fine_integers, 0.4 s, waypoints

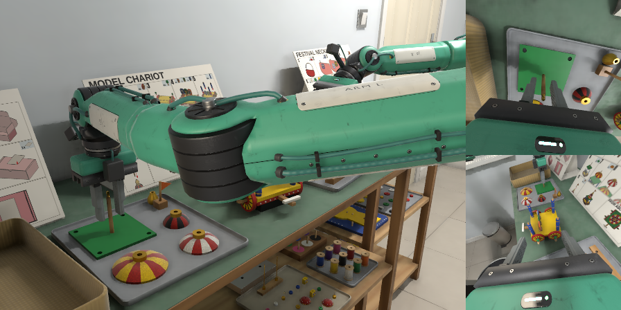R 575 -124 182, 26 80 -54, 95 -31 0, 75. L 763 358 58, -1 0 -100, -19 -98 0, 30. Base. Camera 129 815 436, 56 -76 -33, -81 -59 0
57504,-12370,18152,-19035,-13748,-10398,7457,76323,35835,5798,-31239,2993,99,3000,0,0,0

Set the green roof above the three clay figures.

57495,-12391,18178,-19029,-13746,-10401,7457,76365,35762,4092,-31247,3004,75,3000,-6,-7,-2
